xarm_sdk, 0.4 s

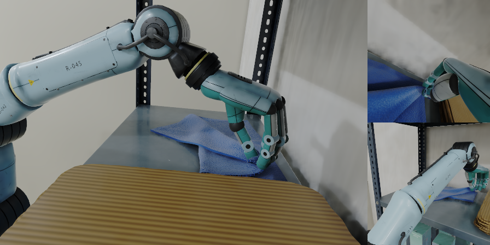R 868 -70 1350, 28 -4 -96, 95 -15 28, 0, tips 19 45 149, 26 63 150, 5 60 150, -15 57 145, -33 60 130. Camera 754 -474 1542, -6 94 -34, 99 8 7
arm.set_servo_cartesian([868.1, -70.2, 1349.9, 163.8, -0.2, 80.8])
arm.set_gripper_position(0)
arm.move_thumb(18.9, 44.6, 149.3)
arm.move_index(26.0, 63.2, 150.5)
arm.move_middle(5.0, 59.9, 150.4)
arm.move_ring(-14.8, 57.3, 145.0)
arm.move_little(-33.2, 60.0, 130.1)

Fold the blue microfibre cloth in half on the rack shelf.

arm.set_servo_cartesian([873.9, -70.3, 1339.8, 163.6, -0.2, 80.8])
arm.move_thumb(18.3, 55.8, 144.6)
arm.move_index(24.6, 57.8, 148.3)
arm.move_middle(5.2, 58.2, 148.6)
arm.move_ring(-14.8, 58.8, 145.0)
arm.move_little(-33.2, 61.5, 130.1)
